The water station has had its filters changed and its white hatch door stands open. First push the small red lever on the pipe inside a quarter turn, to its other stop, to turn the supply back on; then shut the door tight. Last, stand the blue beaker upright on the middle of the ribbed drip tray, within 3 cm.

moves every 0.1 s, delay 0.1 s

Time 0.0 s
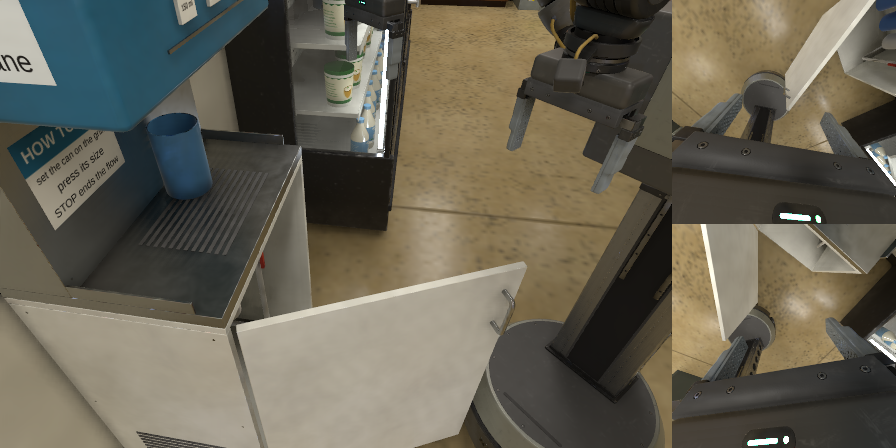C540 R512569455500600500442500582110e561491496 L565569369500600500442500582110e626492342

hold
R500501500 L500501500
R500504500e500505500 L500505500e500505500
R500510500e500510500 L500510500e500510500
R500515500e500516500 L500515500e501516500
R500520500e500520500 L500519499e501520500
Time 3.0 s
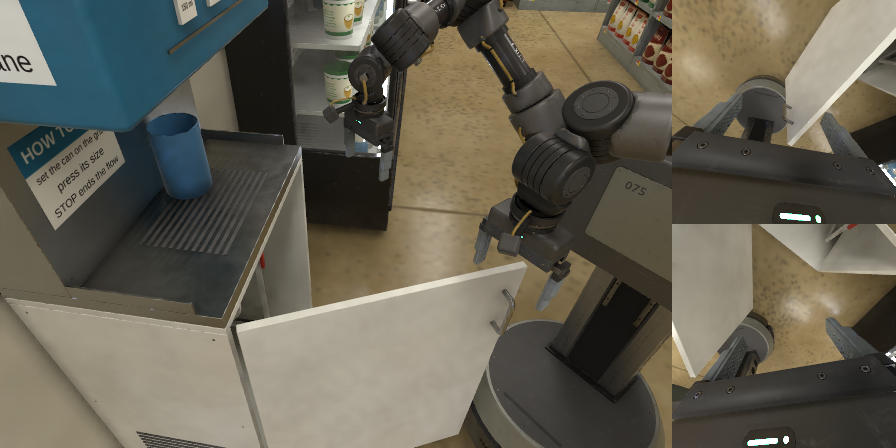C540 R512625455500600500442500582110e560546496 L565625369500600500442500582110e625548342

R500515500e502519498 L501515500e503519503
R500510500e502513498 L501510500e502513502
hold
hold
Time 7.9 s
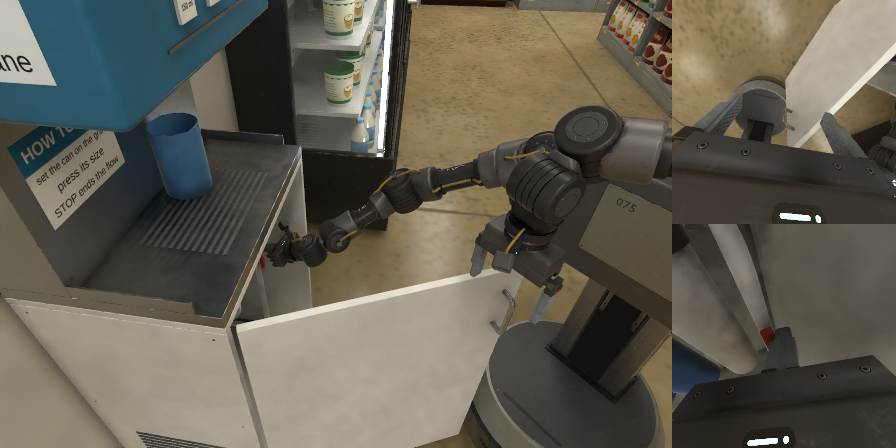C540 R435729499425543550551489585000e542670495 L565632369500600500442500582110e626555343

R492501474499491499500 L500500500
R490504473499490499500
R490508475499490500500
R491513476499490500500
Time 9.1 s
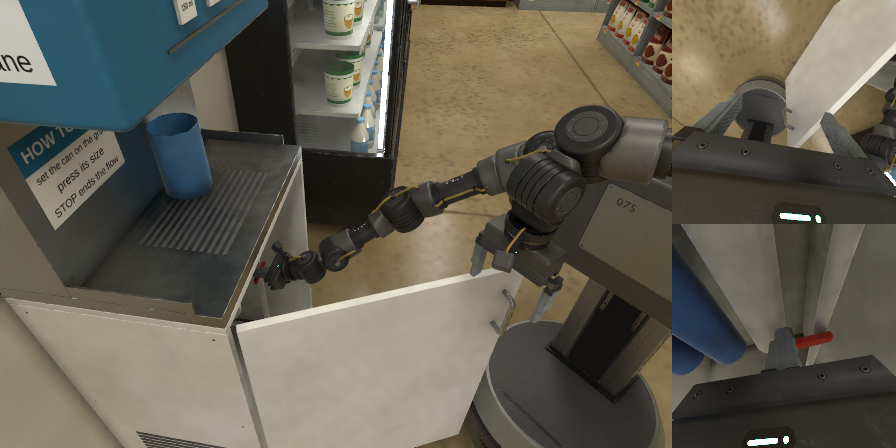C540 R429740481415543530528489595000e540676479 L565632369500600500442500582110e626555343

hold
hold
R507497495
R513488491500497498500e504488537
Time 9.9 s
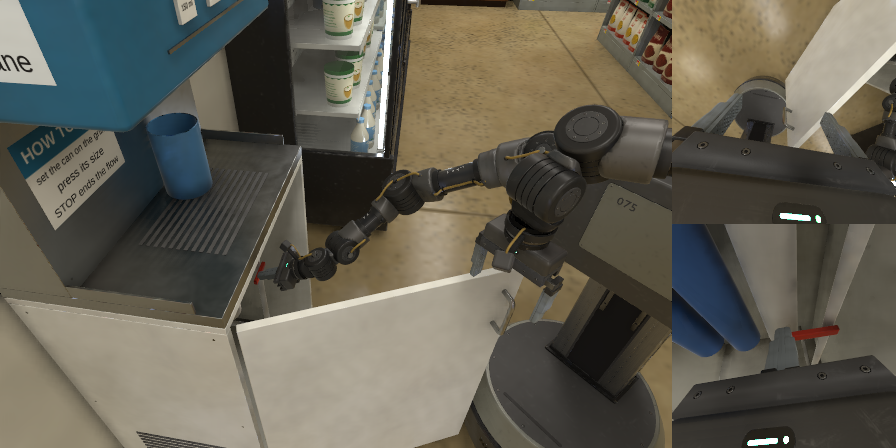C540 R437733472412543518515490598000e542671494 L565632369500600500442500582110e626555343

R527484458498478503500
R527483458499478503500
R527483458499479503500
R528483458498479504500e503487515
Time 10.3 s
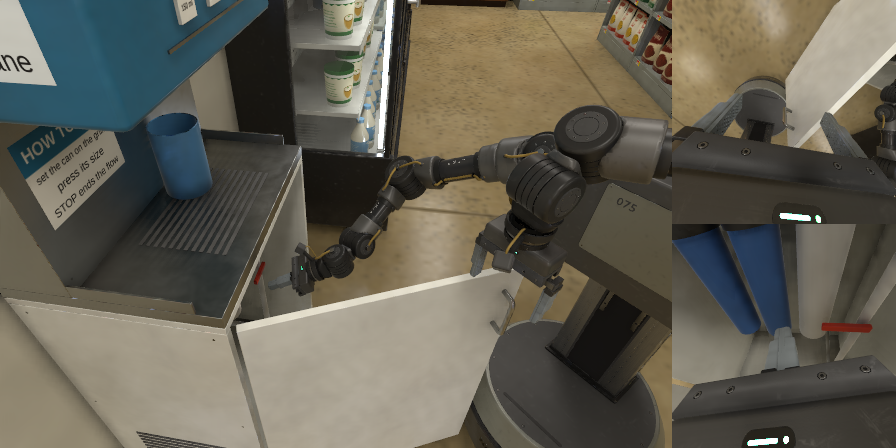C540 R448726454409540488484493598000e546665507 L565632369500600500442500582110e626555343

R528484459498479504500
R527484460498479503500
R523487467499483502500
R517490476499487502500
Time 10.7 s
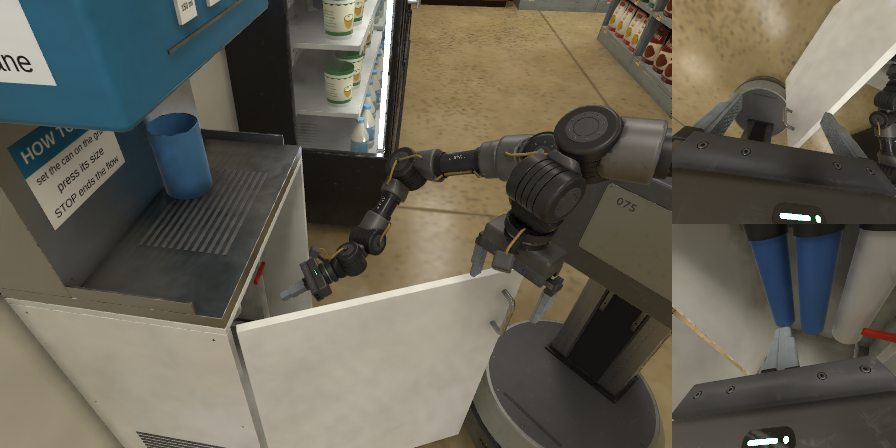C540 R458721441413536466461494592000e546662510 L565632369500600500442500582110e626555342

R510494486
hold
hold
hold
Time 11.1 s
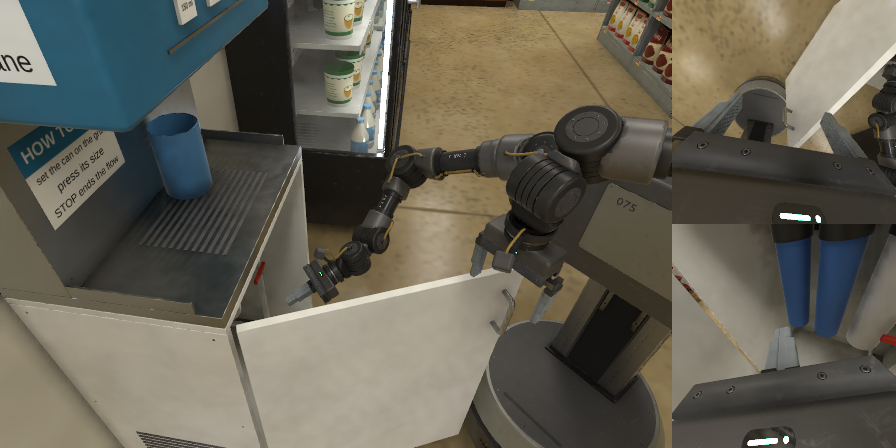C540 R461719436416534459454494589000e546661512 L565632369500600500442500582110e626555342

R500499500
R500496500e499494500 L500496500e500496500
R500489500e499488500 L500489500e500489500
R500480500e500480500 L500480500e500481500
R501474500e500475501 L501474500e501476501
R501470500e500472502 L501470500e502473502
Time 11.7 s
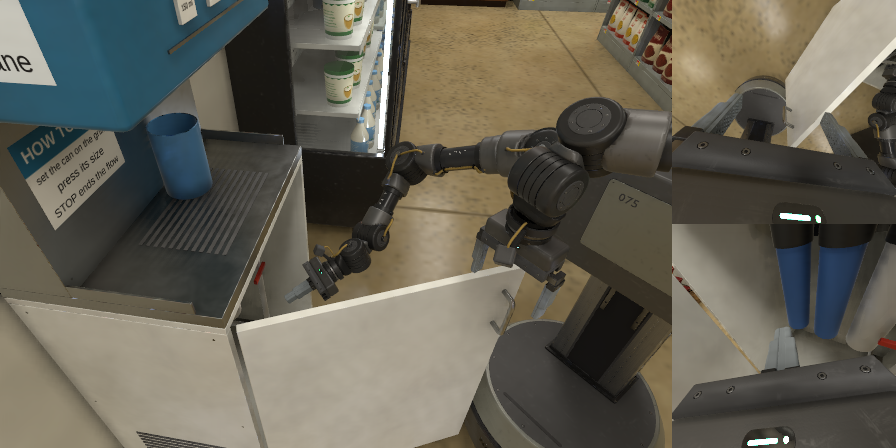C540 R461715436416534459454494589000e546657512 L565628369500600500442500582110e626551343

R500471500e500473502 L501472500e502474502
R500475500e500476501 L500476500e500476501
R500477500e500477500 L500478500e500477500
R500477500e500477500 L500477500e500477500
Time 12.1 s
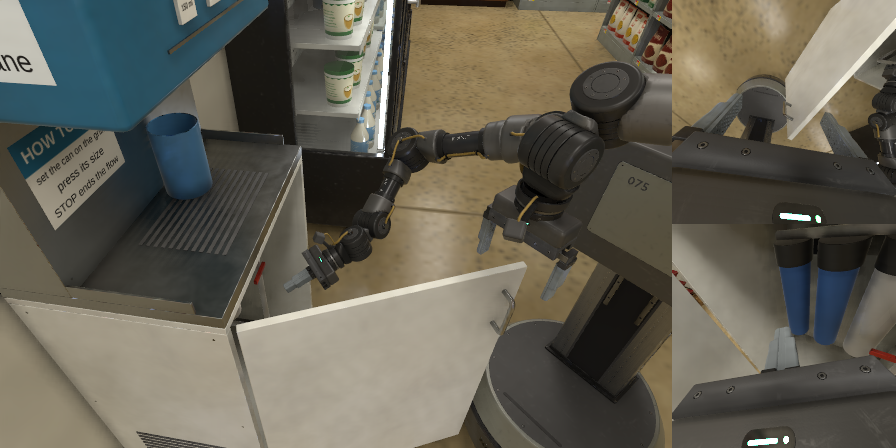C540 R461703436416534459454494589000e546644512 L565616369500600500442500582110e626539343

R500477500e500477500 L501477500e500478499
R500478500e500478500 L501478500e499478499
R500480500e500479499 L500480500e499479498
R500485500e500482498 L500485500e498481497
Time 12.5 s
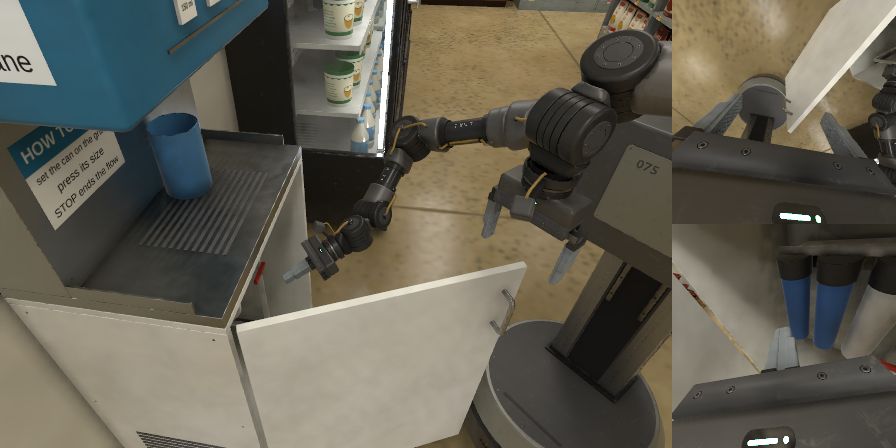C540 R461695436416534459454494589000e546638512 L565608369500600500442500582110e626532343

Le498489498
hold
hold
hold
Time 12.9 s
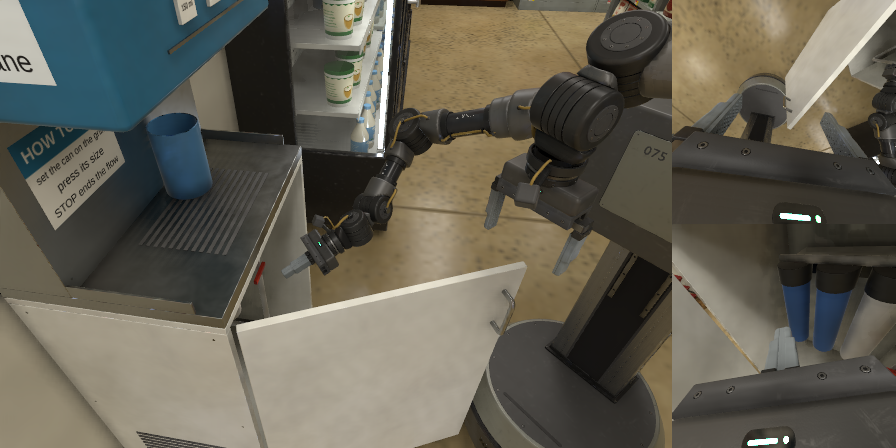C540 R461692436416534459454494588000e546633511 L565605369500600500442500582110e626527342

R500498500
hold
R504495496501498499500 L500499499
R510490490502495497500
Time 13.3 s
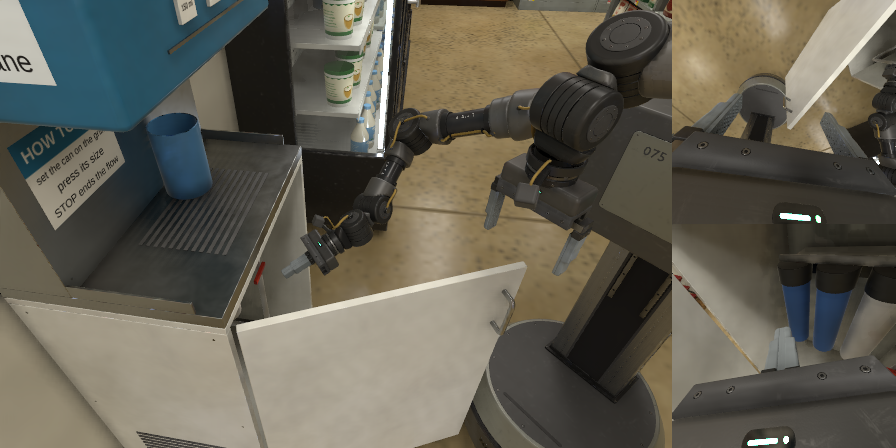C540 R461692436416534459454494589000e546633512 L565605369500600500442500582110e626528342

R518481482504491495500
R525474476506487493500
R530470471508484491500
R531469470509483490500
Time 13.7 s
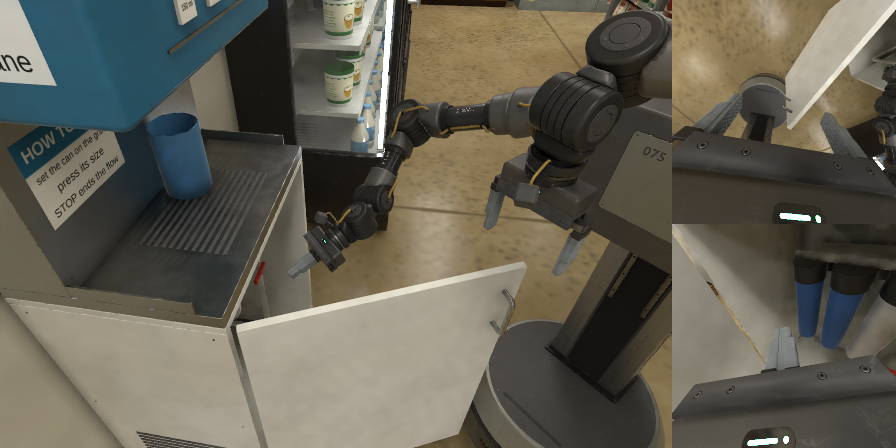C540 R467686430423541452444493583000e545626515 L565604369500600500442500582110e626527342

R532469470509483490500
R533470471509483490500
R533469471508483490500
R532469472508483490500
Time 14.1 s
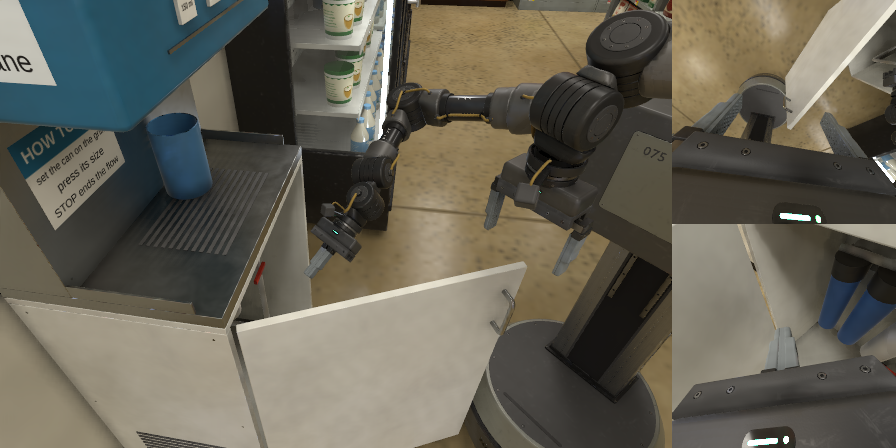C540 R480674418441556442427492567000e543617516 L565604369500600500442500582110e626527342

R532469471509483490500
R533470472509484490500e480483474
R533469472509484490500
R534469471509484490500
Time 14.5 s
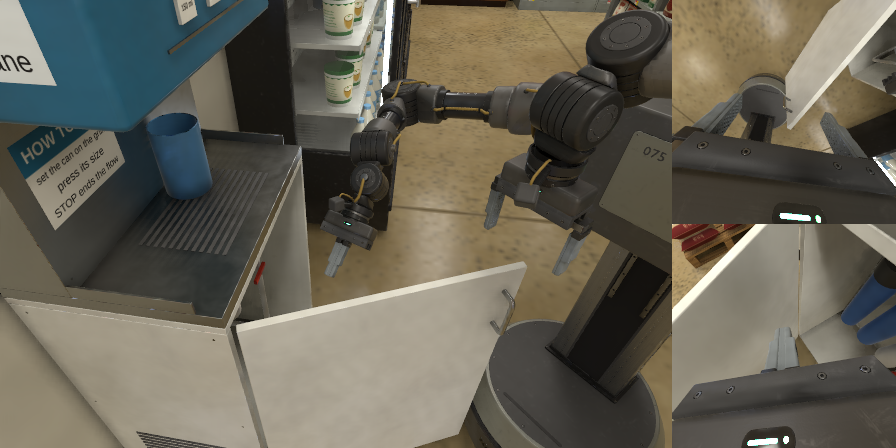C540 R492662408462569438413495549000e537611510 L565604369500600500442500582110e626527343

R536468468509483490500
R537470465509484490500 L500500500
R537473461507486491500
R538478457506489493500e481477448
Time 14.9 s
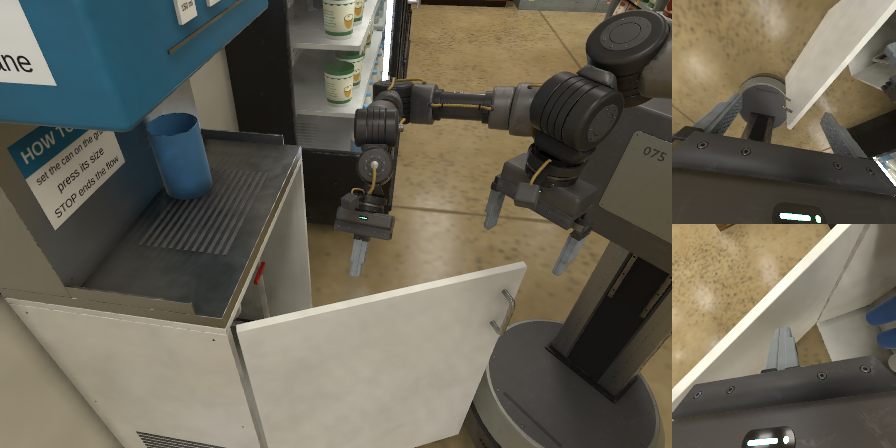C540 R508649394487580442404503527000e527603491 L565604369500600500442500582110e626527343

R537486454504493495500e485478450
R535495452e488482451
R530511458501499499500e493495459
R522530470e497511471
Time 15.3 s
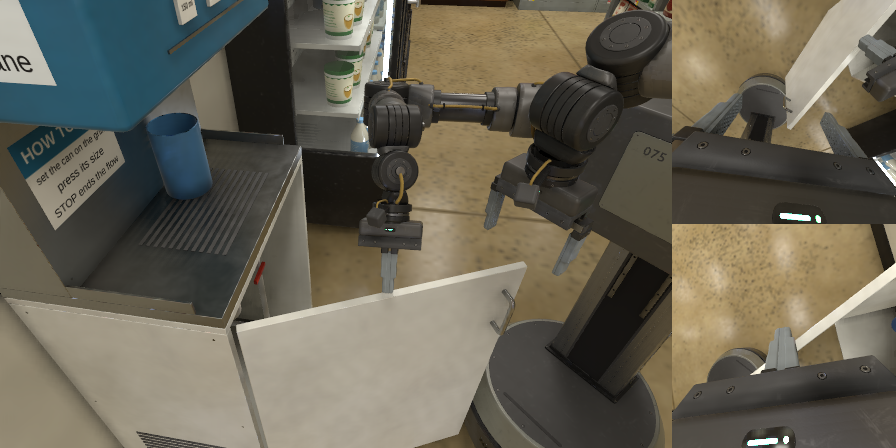C540 R520644379496583445402508519000e523597476 L565604369500600500442500582110e626528343

R512540488e500521491 Le500500499
R502540505
R497528516
R495512519
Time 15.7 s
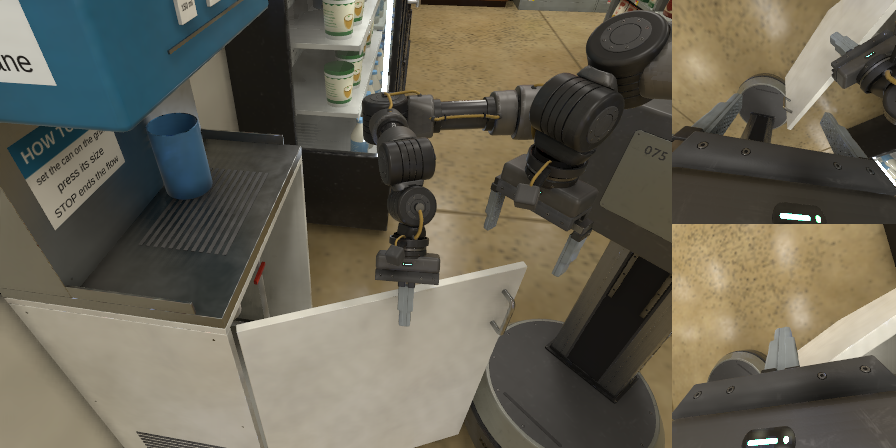C540 R526657372496584445402508519000e522603470 L565605369500600500442500582110e626528342

R495504521500502500500
R494500524500505500500
R491501531501509501500
R488501537501511501500
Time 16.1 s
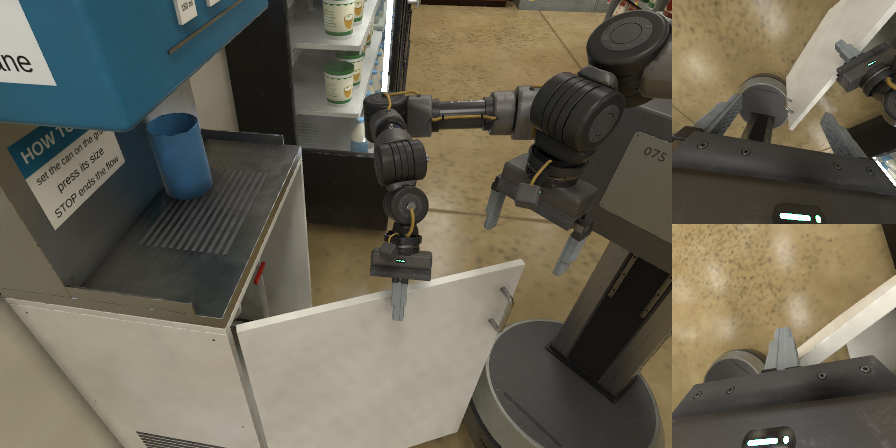C540 R523660380494583445403507523000e524605481 L565604368500600500442500581110e626528342

R485501540501512501500
R483501541502513501500
R480500541502514501500
R477500540501514501500
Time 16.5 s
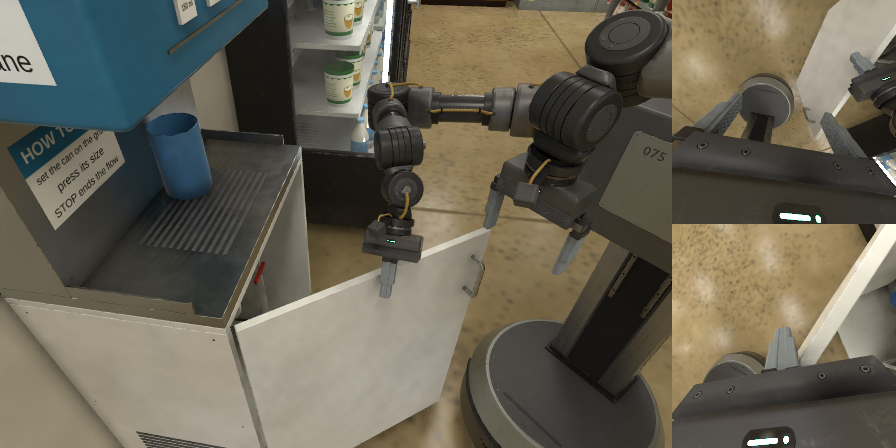C540 R517660396483584449408505538000e528604494 L565604369500600500442500582110e626528343

R475500538501513500500e512494530
R472500537502513500500e511493526
R470500536502513501500e510493521
R469500533502513501500
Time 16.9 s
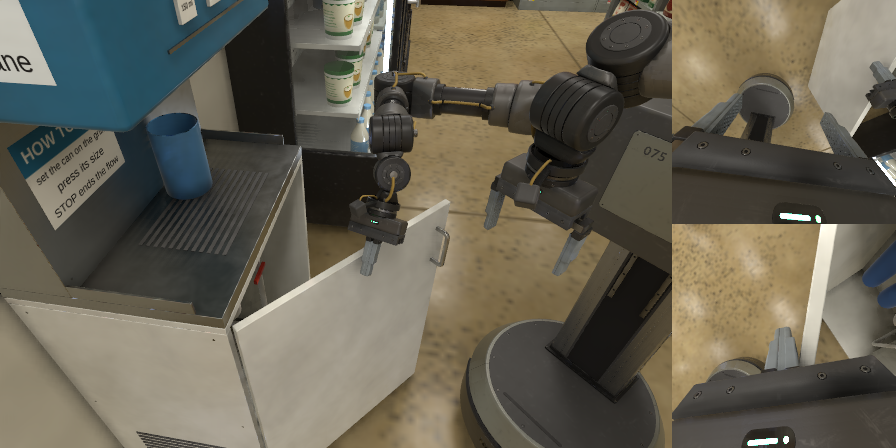C540 R509660409476585453415505552000e531602502 L565604369500600500442500582110e626527342

R469500530502513501500
R469499526501513500500
R470500522501512500500
R471500520501511500500
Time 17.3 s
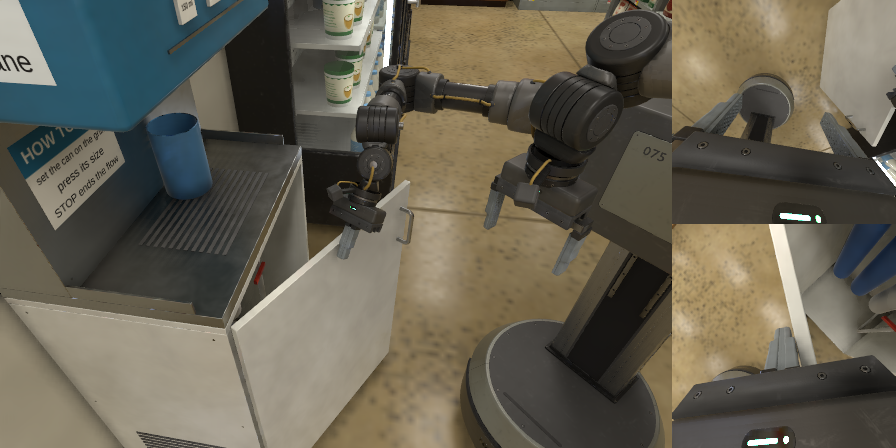C540 R496660421467586460425502567000e534601507 L565604369500600500442500582110e626528343

R472500517502511501500
R474500515502510501500
R476499511501509500500
R477499510501509500500
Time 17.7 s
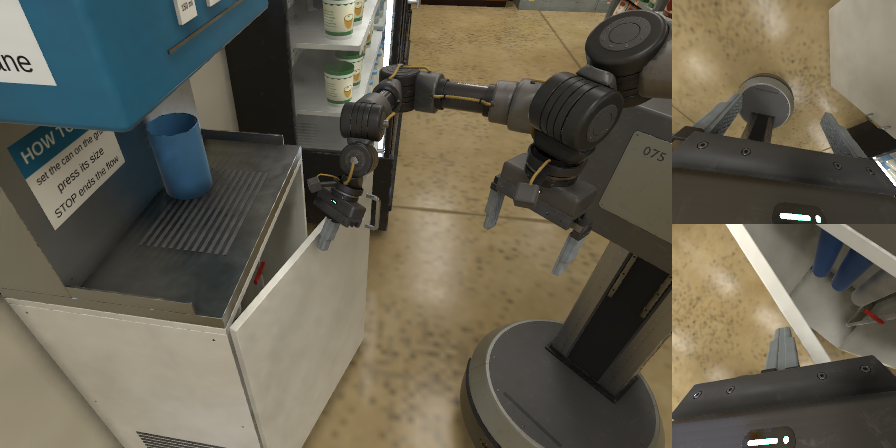C540 R485661428462586467436501577000e534600507 L565604369500600500442500582110e626528342

R479499509501508500500
R481500508501507501500
R482500507501507500500
R483500505501507500500
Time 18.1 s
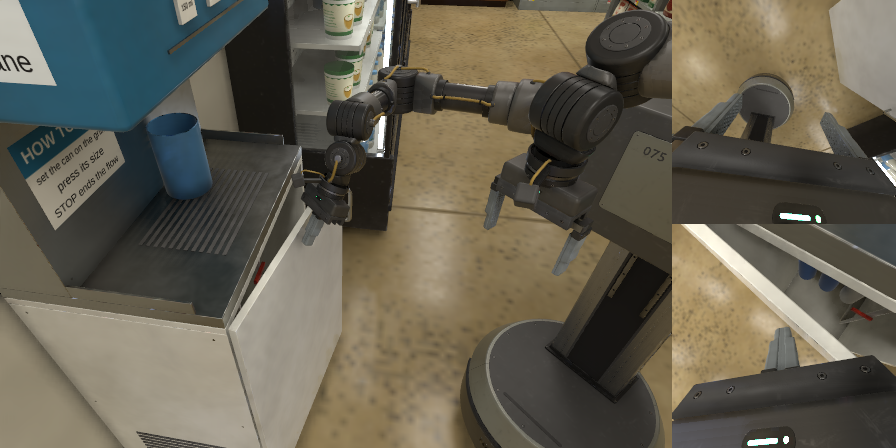C540 R477660432458587472445500583000e533600505 L565604369500600500442500582110e626528343

R484499504501506500500
R485499504501505501500
R486499504501505500500
R487500503501505500500
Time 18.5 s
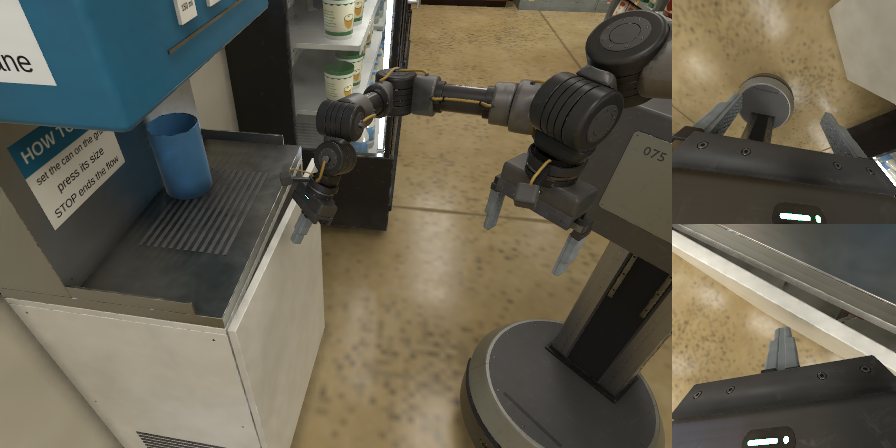C540 R470660434456587477452499588000e531600501 L565604369500600500442500582110e626528343

R488500502500504500500
R488500502500504500500
R491500502
hold
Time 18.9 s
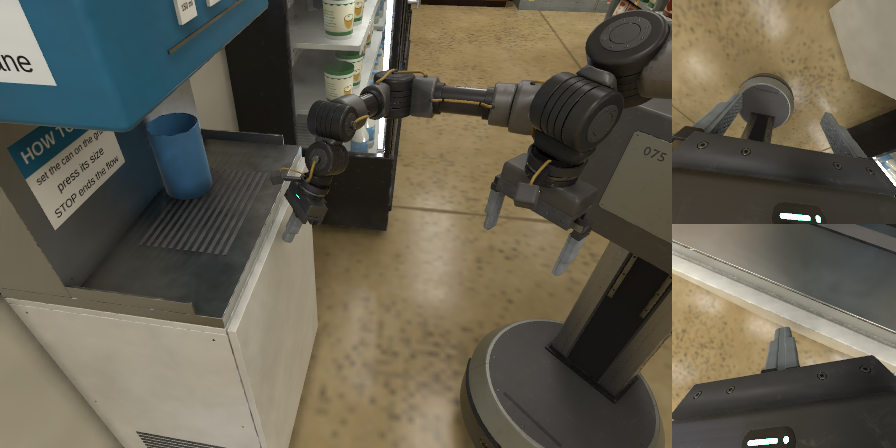C540 R465661435455587480458499591000e530600498 L565604369500600500442500582110e626528343

R499500500
hold
hold
R508493499e501493503
R515485498500500501514
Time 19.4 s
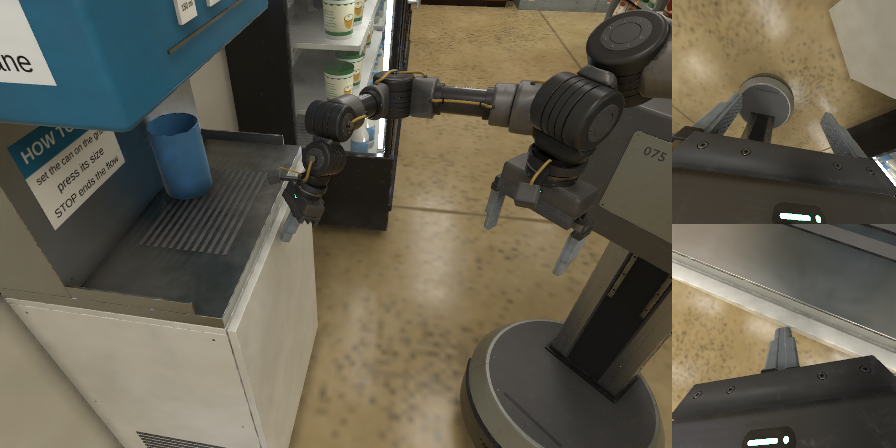C540 R464660435455587480458499591000e529600498 L565604369500600500442500582110e626528343

R513471499497500503507
R502461503493499505511
R486455507489498506500
R472454511487498507514
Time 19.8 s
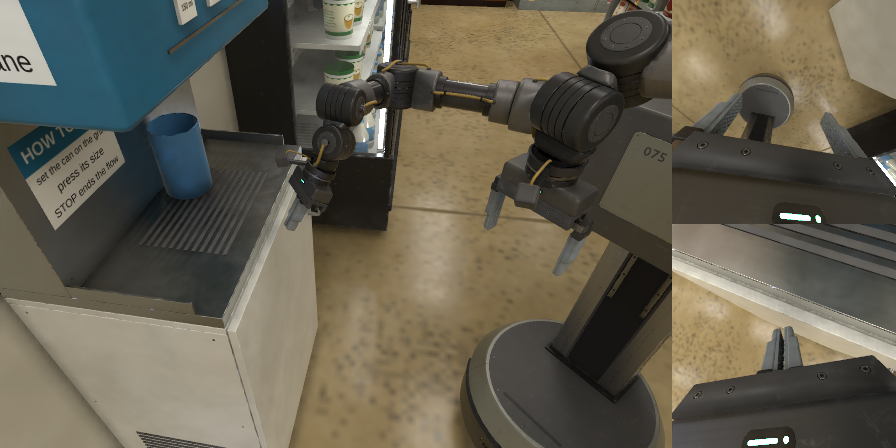C540 R467649435452584475457502590004e531597503 L565604369500600500442500582110e626528343

R464454513487498508500
R463454515488499510506
R463454516490500511500
R462454518492502512506
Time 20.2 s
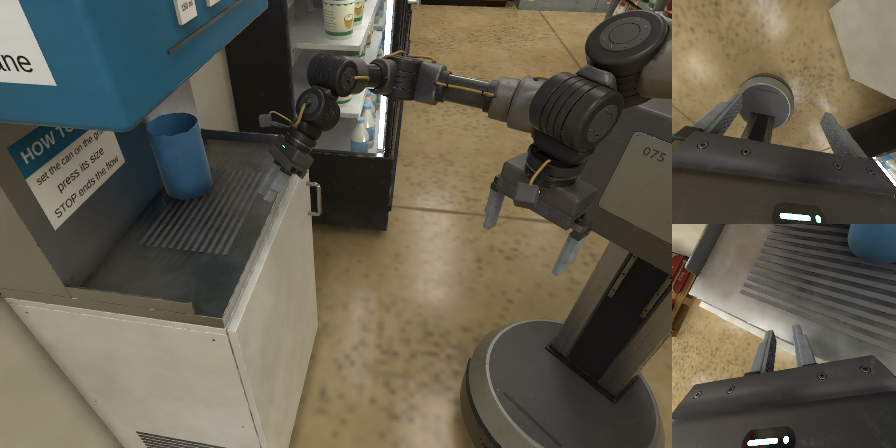C540 R454631440444572461454513588024e535594509 L565604369500600500442500582110e626528343

R461454520494504513500
R461456521497506514506
R460456522499508516500e499490498
R460457523500509517505
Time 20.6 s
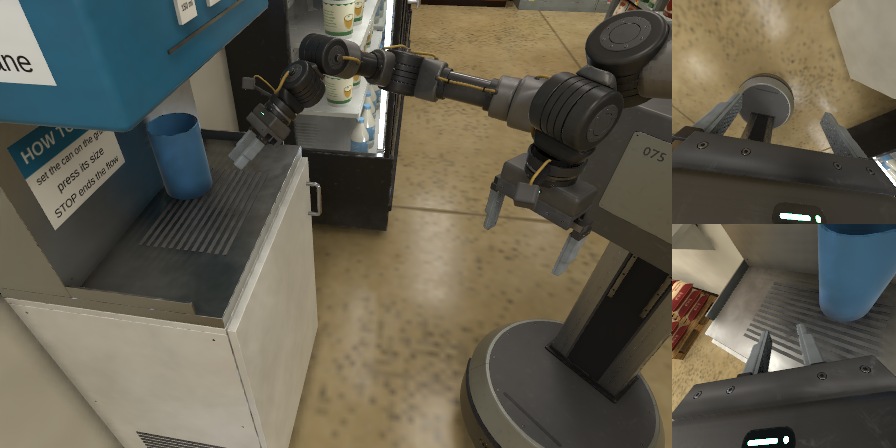C540 R439613448430559459457511590036e535592510 L565604369500600500442500582110e626528343

R461458523501510517500
R464461522501509515503
R471469517501507512500
R479477513501506509500
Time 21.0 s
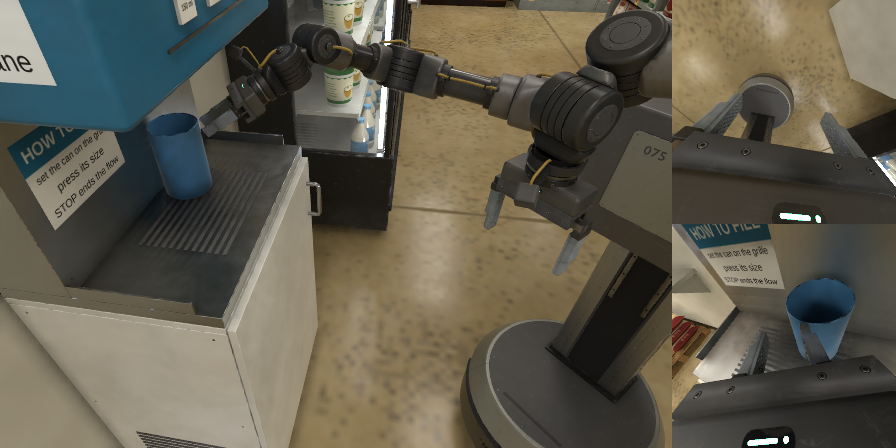C540 R424598457415543469466502594044e534589507 L565604369500600500442500582110e626527342

R489487507
hold
R500499500500500501500
hold
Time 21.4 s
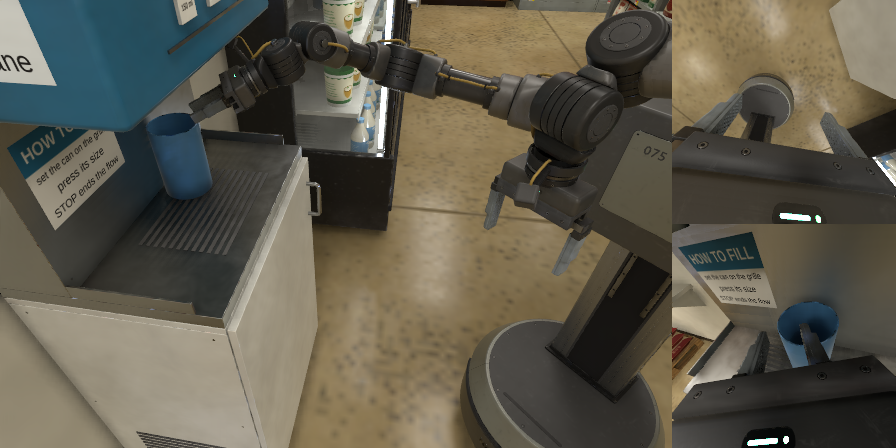C540 R420593459412538472470500595044e533588505 L565604369500600500442500582110e626527342

hold
R490504494
R480507489
R471512484
